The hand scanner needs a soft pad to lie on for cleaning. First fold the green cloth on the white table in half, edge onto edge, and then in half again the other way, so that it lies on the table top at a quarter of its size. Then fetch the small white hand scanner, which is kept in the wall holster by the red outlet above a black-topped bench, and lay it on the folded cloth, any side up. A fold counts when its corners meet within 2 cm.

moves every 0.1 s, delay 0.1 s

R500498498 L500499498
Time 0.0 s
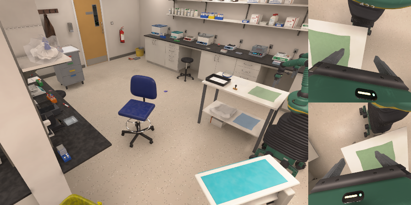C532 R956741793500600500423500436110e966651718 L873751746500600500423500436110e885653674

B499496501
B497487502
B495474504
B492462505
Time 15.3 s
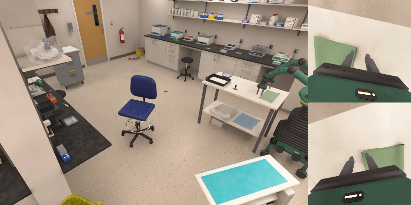C532 R919805838500600500568500426042e968691798 L861805786500600500432500574042e894693730

hold
L500499500
hold
hold
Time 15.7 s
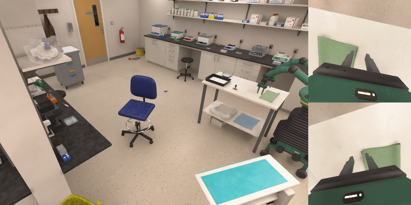C532 R919803838500600500568500426042e969689797 L861803786500600499432500574042e894691729

hold
Le490505493
Le481509487
Le478511484
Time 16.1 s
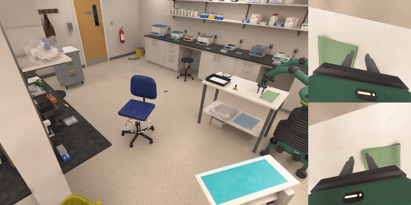C532 R919803838500600500568500426042e969689797 L861803785500600499432500574042e891692726

Le479513485
Le479516485
Le479519485
Le480521485
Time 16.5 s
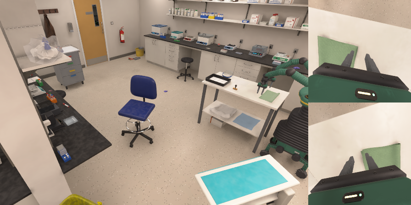C532 R919803838500600500568500426042e969689797 L861803785500600499432501574042e884696721

L501499499e481523486
R501498499500503500500 L505499499501498500500e485519489
R502498499500508500500 L514498500501493500500e495505495
R503497498500512500500 L523497501501488501500e503494502
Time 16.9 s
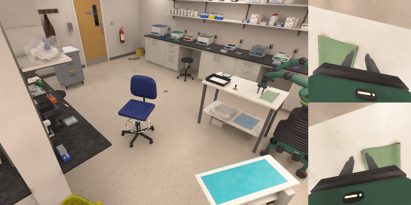C532 R919803838500600500565500424042e969689797 L862803785500600500431500572042e877703715

R503497498499515499500 L529496502501485501500
R504497498499517499500 L531497502501484500500
R503497499499518499500 L530497502501483500500
R503497499499518499500 L530497501501483500500
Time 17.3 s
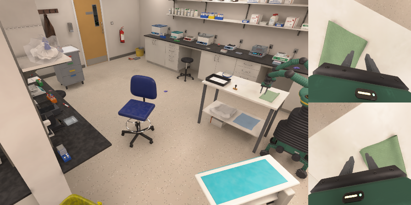C532 R920802837501600499547498412042e968689796 L874802787499600501417498555042e879699715

R503497498499518499500 L530497501501483500500
R503497498500518499500 L530497501501483500500
R503497497500518500500 L530497501501483500500
R503497498499518500500 L530497501501483500500
